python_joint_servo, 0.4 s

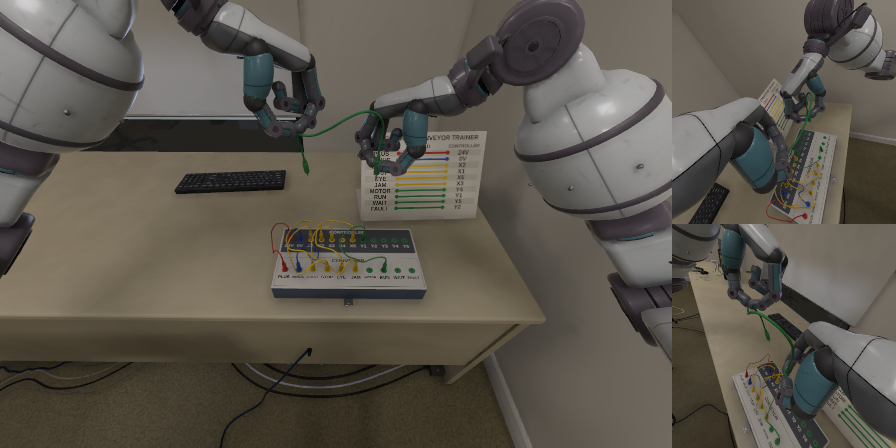R joints 84 41 -30 122 81 -89 31, 612 -74 382, -19 29 -94, 77 64 4, 0, tips 24 44 132, 28 70 135, 9 56 79. L joints 100 41 -40 118 89 -91 25, 608 64 449, -15 -13 -98, -66 75 0, 0, tips 24 -48 134, 28 -64 135, 9 -55 79. Torso joints 415. Base. Head 0 45. Camera 224 0 629, 71 0 -71, 0 -100 0
right.servo_j([1.466, 0.707, -0.528, 2.125, 1.422, -1.550, 0.538])
right.gripper.move(0.000)
right.move_thumb(0.024, 0.044, 0.132)
right.move_index(0.028, 0.070, 0.135)
right.move_middle(0.009, 0.056, 0.079)
left.servo_j([1.754, 0.715, -0.706, 2.053, 1.559, -1.587, 0.443])
left.gripper.move(0.000)
left.move_thumb(0.024, -0.048, 0.134)
left.move_index(0.028, -0.064, 0.135)
left.move_middle(0.009, -0.055, 0.079)
torso.move(0.415)
base.move(0.000, 0.000, 0.000)
head.move(-0.001, 0.787)

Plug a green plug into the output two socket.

right.servo_j([1.640, 0.628, -0.541, 2.065, 1.480, -1.641, 0.621])
right.gripper.move(0.001)
right.move_thumb(0.025, 0.055, 0.127)
right.move_index(0.029, 0.060, 0.129)
left.servo_j([1.665, 0.677, -0.717, 2.000, 1.652, -1.533, 0.332])
left.move_thumb(0.025, -0.053, 0.131)
left.move_index(0.029, -0.059, 0.133)
